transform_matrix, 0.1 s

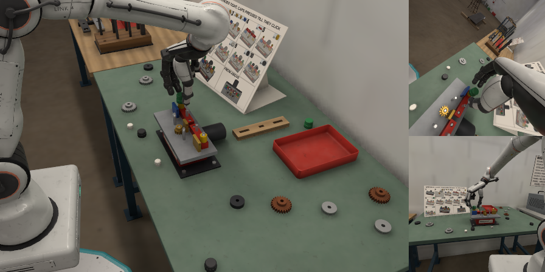R 499 257 140, 2 0 -100, -33 95 -1, 44, tips 21 34 177, 34 99 178, 9 99 178, -14 57 94, -30 56 84. Base. Camera 358 -676 755, 17 75 -64, 98 -22 0
matrix: -0.945 -0.326 0.020 0.499 -0.326 0.945 0.000 0.257 -0.019 -0.006 -1.000 0.140; gripper: 0.044; thumb: 0.021 0.034 0.177; index: 0.034 0.099 0.178; middle: 0.009 0.099 0.178; ring: -0.014 0.057 0.094; little: -0.030 0.056 0.084
base: 0.000 0.000 0.000

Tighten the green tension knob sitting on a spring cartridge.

matrix: -0.815 -0.580 0.001 0.499 -0.580 0.815 -0.002 0.258 0.000 -0.002 -1.000 0.138; gripper: 0.035; thumb: 0.021 0.039 0.177; index: 0.034 0.095 0.178; middle: 0.009 0.094 0.178
